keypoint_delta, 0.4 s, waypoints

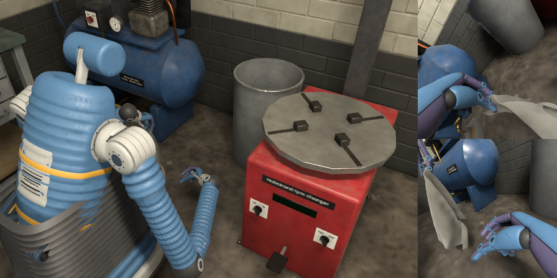R -155 1379 1399, -81 55 21, 25 0 97, 41, tips 15 14 144, 24 70 142, 6 70 142, -9 31 70. L -345 1182 1550, -7 99 15, -54 9 -84, 0, tips 13 -39 144, 25 -48 144, 4 -47 141, -10 -36 57. Camera 1584, -1 62 78, 100 1 0

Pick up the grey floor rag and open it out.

R466498549496494517500494507t499500500i500499500m500497499r500500501 L500500500t506458488i493522488m501517490r500501500
